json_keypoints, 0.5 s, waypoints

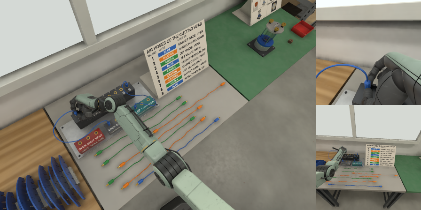R 887 265 92, 1 60 -80, 99 11 10, 1, tips 22 41 128, 27 69 131, 8 54 75, -13 52 67. Base. Camera 384 187 948, 36 -30 -88, -52 -85 7
{"arm": {"points": [885.4, 192.9, 188.0, 876.7, 264.2, 91.3, 897.6, 266.5, 93.5], "thumb": [22.2, 40.9, 128.2], "index": [26.6, 68.5, 130.6], "middle": [8.1, 53.8, 75.5], "ring": [-13.4, 52.0, 67.0]}, "base": [0.0, 0.0, 0.000]}

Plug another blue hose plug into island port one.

{"arm": {"points": [885.1, 196.5, 216.4, 873.4, 267.5, 119.4, 900.4, 270.5, 122.2], "thumb": [23.0, 35.8, 127.5], "index": [26.9, 72.7, 130.1], "middle": [8.0, 53.9, 76.4], "ring": [-13.4, 51.1, 67.8]}, "base": [-0.5, 0.0, -0.001]}
